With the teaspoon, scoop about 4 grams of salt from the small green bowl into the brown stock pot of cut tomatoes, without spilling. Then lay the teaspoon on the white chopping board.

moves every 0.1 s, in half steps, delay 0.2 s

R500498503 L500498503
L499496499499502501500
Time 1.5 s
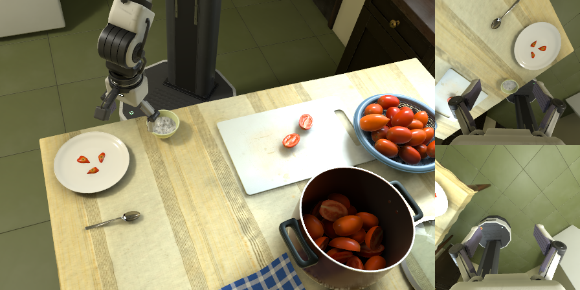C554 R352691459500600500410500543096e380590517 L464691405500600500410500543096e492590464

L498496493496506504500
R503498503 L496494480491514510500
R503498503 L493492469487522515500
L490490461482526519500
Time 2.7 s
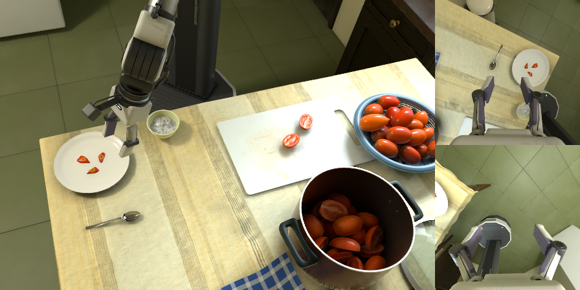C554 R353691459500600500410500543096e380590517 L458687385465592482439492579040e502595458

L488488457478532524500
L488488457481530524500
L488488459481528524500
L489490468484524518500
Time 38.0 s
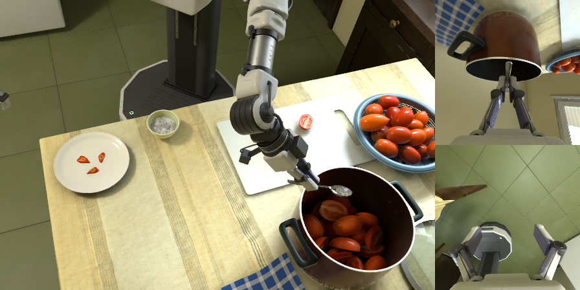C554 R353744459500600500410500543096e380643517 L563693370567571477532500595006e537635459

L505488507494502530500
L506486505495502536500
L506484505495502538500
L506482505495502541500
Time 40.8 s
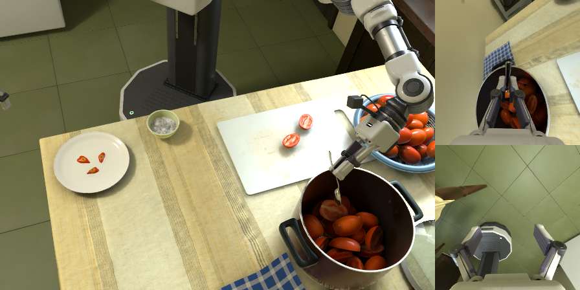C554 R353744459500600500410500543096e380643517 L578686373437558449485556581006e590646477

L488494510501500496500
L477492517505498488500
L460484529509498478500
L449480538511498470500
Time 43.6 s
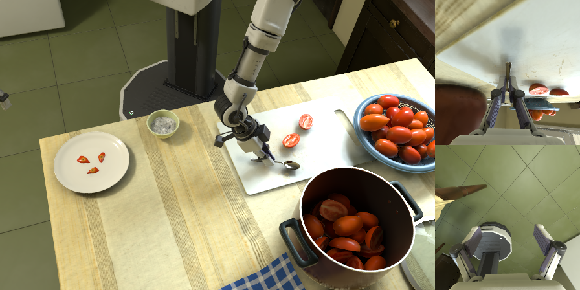C554 R353744459500600500410500543096e380643517 L553743416557582490517500599006e544633461

hold
L500498503
hold
L501498501
L501498501
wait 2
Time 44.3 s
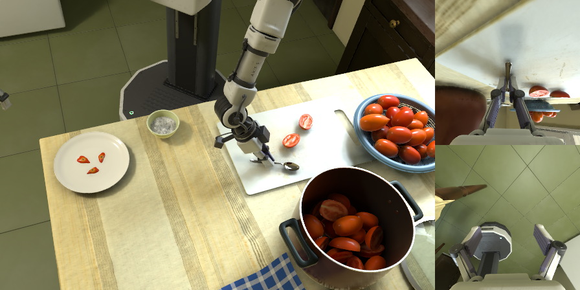C554 R353744459500600500410500543096e380643517 L553744416556582490517500599006e544634461

L500498503500500500526
hold
hold
hold
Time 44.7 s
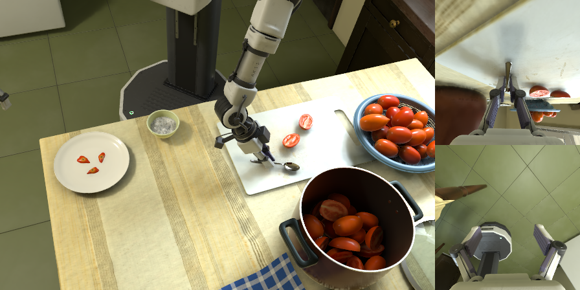C554 R353744459500600500410500543096e380643517 L553744416556582490517500599028e544634461

L500492503500500500510
L500484503
L494470503500500500524
L487452505
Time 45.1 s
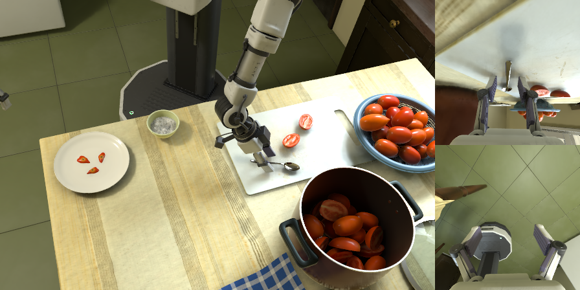C554 R353744459500600500410500543096e380643517 L553743416556582490517500598042e545633461

L478432507500500500537
L465418509
L458414510500500500519
L455418511
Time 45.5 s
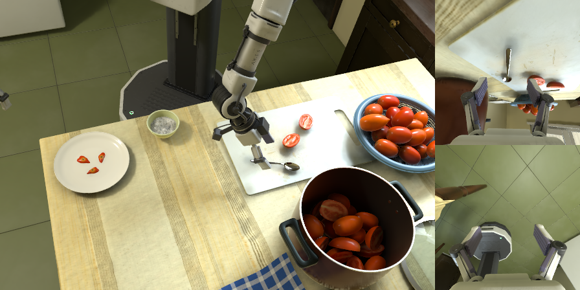C554 R353744459500600500410500543096e380643517 L549731417556582490518500598091e544625466

L461432510
L472450507
L483470504
hold
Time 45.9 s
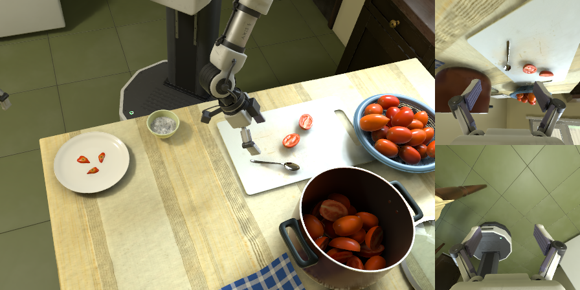C554 R353744459500600500410500543096e380643517 L541718419556582489518500598096e538616472

hold
hold
L500498503
hold
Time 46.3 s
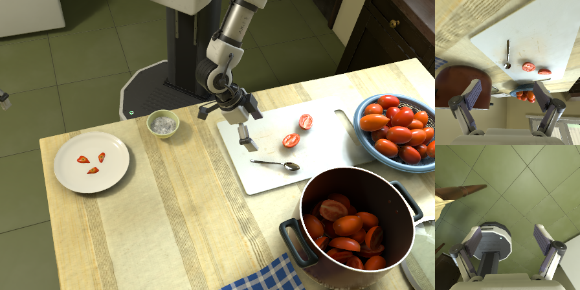C554 R353744459500600500410500543096e380643517 L540716418556582490518500598096e537615472

hold
hold
hold
hold
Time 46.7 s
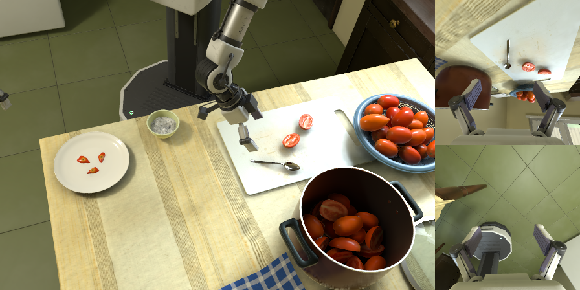C554 R353744459500600500410500543096e380643517 L540716418556582490517500598096e537615473

hold
hold
hold
hold
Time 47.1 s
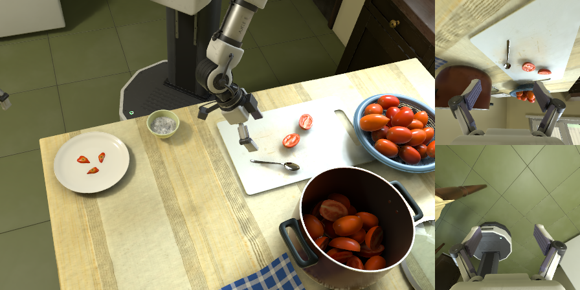C554 R353744459500600500410500543096e380643517 L540716418556582490517500598096e537615473

done
